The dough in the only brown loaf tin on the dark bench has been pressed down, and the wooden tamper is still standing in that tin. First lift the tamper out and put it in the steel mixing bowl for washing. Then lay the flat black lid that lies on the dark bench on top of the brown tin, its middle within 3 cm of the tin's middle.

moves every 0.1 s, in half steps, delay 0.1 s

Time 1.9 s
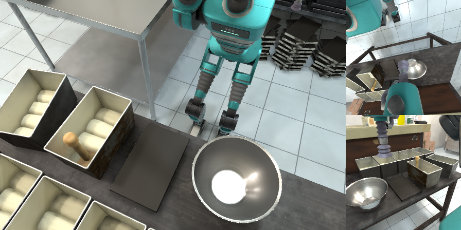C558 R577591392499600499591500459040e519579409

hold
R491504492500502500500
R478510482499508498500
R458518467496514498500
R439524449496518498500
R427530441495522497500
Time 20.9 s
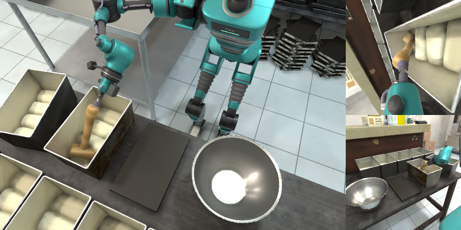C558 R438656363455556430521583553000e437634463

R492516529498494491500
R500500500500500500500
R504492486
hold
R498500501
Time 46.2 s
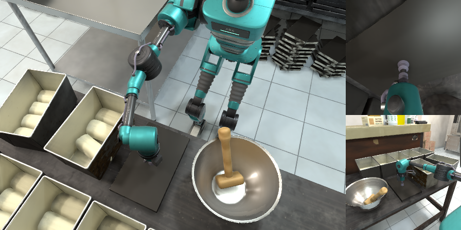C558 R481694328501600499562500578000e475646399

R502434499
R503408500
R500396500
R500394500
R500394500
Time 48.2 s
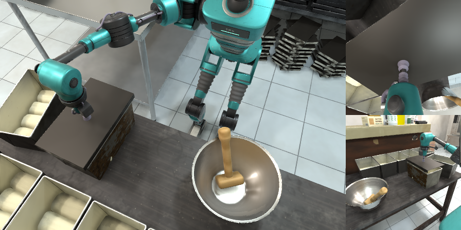C558 R433655349501600499562500578000e455625414

hold
hold
R500508500
R501518502
R501522502
R501520502
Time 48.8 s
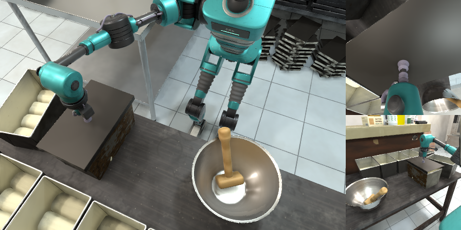C558 R433658349501600499562500578000e454627415

R501518502
R498516501
R500508500
hold
hold
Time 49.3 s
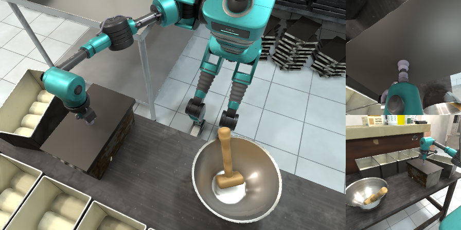C558 R433661349501600499562501578000e453629416

R500504500500500500530
hold
hold
hold
hold
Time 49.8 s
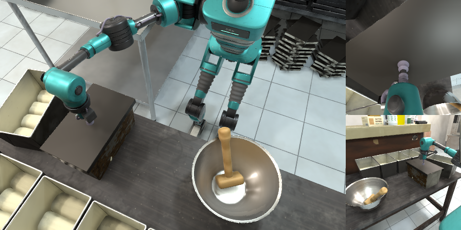C558 R433662349501600499562501578040e453629416

hold
R500492500
R501478502
R505460506497500502500
R509444511494500505500
R511438517494500505500
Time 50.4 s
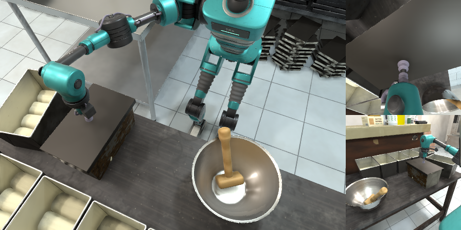C558 R434652351498600496562505578040e452626418

R512444518492500506500
R510460515492500506500
R507474512495500504500
R505486506
R502494503
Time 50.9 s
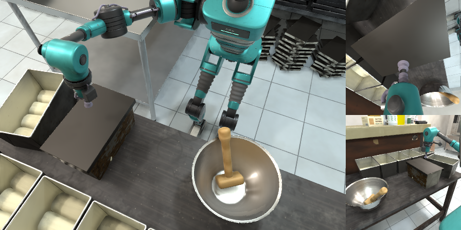C558 R437643354494599491562511578040e448623424

hold
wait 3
R500500500498500501500
hold
hold
hold
